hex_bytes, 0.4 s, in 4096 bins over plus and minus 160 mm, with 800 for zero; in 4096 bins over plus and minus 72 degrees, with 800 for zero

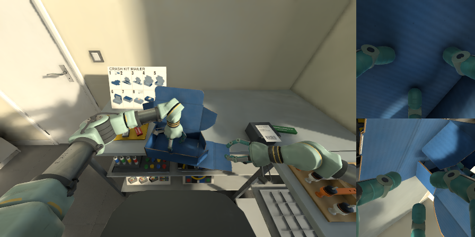R 235 480 295, -66 63 41, -60 -77 21, 42, tips 0 -27 147, 24 14 147, -25 19 147. L -25 545 402, -1 100 1, -71 -1 70, 61, tips 0 43 146, 34 -15 145, -30 -18 145. Base. Head 0 42. Camera 1411, 0 67 74, 100 0 0

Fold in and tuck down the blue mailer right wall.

92A59F8D97F97E583AA608007C78008258198017D47FB80380080080080080080089B800800800800800800800800800800800800800800
